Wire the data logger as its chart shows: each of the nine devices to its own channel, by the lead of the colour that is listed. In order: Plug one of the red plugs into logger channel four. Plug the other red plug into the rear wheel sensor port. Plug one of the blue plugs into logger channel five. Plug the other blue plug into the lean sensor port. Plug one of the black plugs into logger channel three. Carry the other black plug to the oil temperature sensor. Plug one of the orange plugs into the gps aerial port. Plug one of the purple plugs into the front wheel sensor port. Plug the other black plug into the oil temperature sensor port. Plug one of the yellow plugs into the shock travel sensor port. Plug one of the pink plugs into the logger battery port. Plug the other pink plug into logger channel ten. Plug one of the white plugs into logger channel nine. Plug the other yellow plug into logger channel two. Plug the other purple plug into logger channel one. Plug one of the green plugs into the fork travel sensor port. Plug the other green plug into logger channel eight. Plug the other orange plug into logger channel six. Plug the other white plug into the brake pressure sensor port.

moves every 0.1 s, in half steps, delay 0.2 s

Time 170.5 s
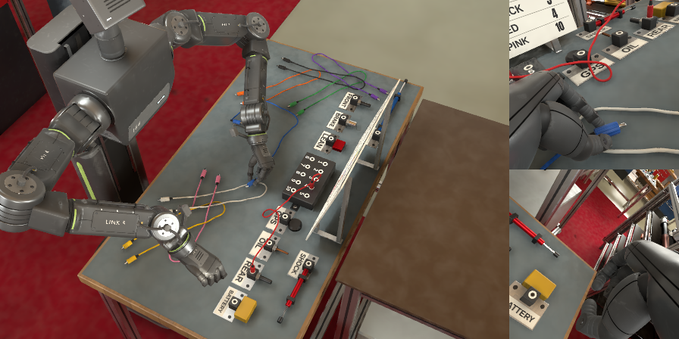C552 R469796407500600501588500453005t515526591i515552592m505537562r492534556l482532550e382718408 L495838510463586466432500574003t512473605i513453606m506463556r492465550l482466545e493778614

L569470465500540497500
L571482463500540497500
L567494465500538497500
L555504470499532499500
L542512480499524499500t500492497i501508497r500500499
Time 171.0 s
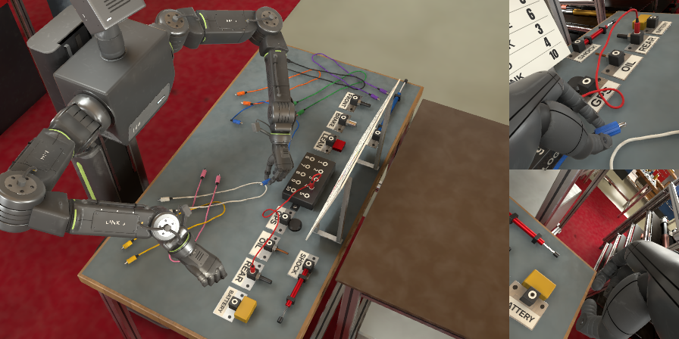C552 R469796407500600501588500453005t515526591i515552592m505537562r492534556l482532550e382718408 L508830503457587478454499589003t513473605i513453606m506463557r492465551l482466546e504767603

L528516489499516499500m500500499
L520516494
Ll500500499
Lt500493498i501506498
Lt500493499m500500501l500501500
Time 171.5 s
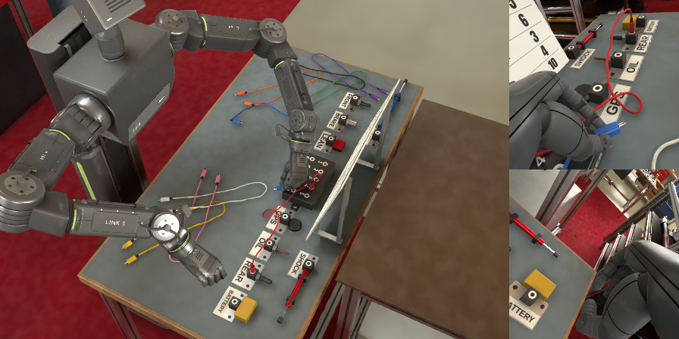C552 R469796407500600501588500453005t515526591i515552592m505537562r492534556l482532550e381718408 L517832499454588486471500596003t512473605i513453606m506463556r492465550l482466546e506772594

Ll500500501
Lr500500501
hold
hold
hold
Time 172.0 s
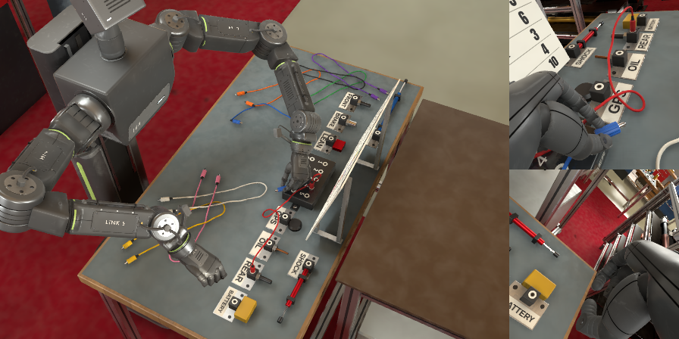C552 R469796407500600501588500453005t515526591i515552592m505537562r492534556l482532550e381718408 L517832499454588486470500596003t512473605i513453606m506463557r492465550l482466546e506772593

hold
hold
hold
hold
hold
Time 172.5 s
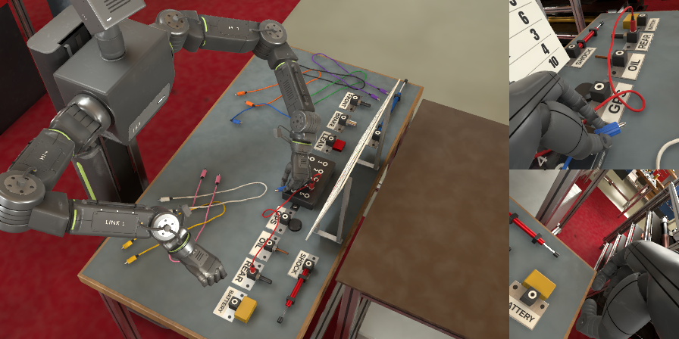C552 R469796407500600501588500453005t515526591i515552592m505537562r492534556l482532550e381718408 L517832499454588486470500596003t512473605i513453606m506463557r492465551l482466546e506772594

hold
hold
hold
hold
hold
